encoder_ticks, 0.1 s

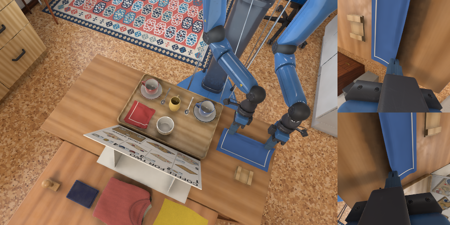R joints -53 16 74 -20 -76 -35, 449 144 32, 41 -1 -91, 91 0 41, 2. L joints 21 -9 105 9 -73 -112, 449 322 33, 41 0 -91, -91 0 -41, 2. Torso joints 694. Base. Camera 891 -58 926, -41 -11 -91, -40 91 7
1450,2234,2890,1820,1182,1649,2,2290,1941,3239,2153,1222,768,2,694,0,0,2048

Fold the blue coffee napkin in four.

1433,2217,2896,1807,1196,1673,0,2298,1916,3243,2159,1254,754,0,694,0,0,2048
